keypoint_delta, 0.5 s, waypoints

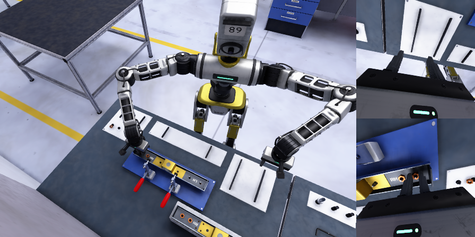R -249 1004 482, 0 100 0, -88 0 48, 16. L 360 894 342, 0 100 0, -88 0 48, 61. Base. Camera 1067, -4 82 57, 100 5 0

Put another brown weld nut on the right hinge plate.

R500502500486500508514500492 L501500500497499501497500501 B499500500
